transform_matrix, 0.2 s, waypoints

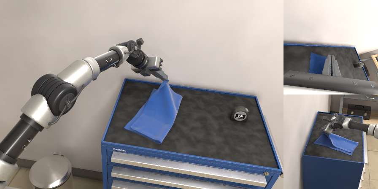R 466 722 1081, 56 49 -67, 83 -33 46, 3. Camera 473 -273 1721, -8 79 -60, 99 15 6
matrix: 0.000 0.825 0.565 0.466 0.808 -0.333 0.487 0.722 0.590 0.456 -0.666 1.081; gripper: 0.003

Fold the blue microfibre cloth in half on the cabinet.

matrix: -0.079 0.810 0.581 0.444 0.833 -0.267 0.486 0.740 0.548 0.522 -0.653 1.043; gripper: 0.001
